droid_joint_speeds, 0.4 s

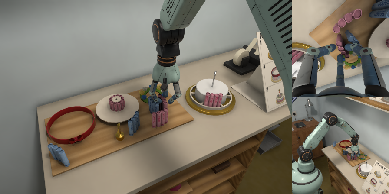R joints 20 34 100 4 38 -33, 464 -174 76, 0 0 -100, 98 18 0, 28, tips 0 -22 146, 19 11 147, -19 11 147. Torso joints 274. Base. Camera 70 250 552, 59 -50 -63, -66 -75 -3

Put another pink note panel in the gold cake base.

[-0.02, 0.00, 0.00, 0.00, 0.00, 0.02, 0.87, 0.000, 0.009, -0.001, -0.013, -0.008, 0.000, 0.015, -0.009, 0.000, 0.000, 0.000, 0.000, 0.000]
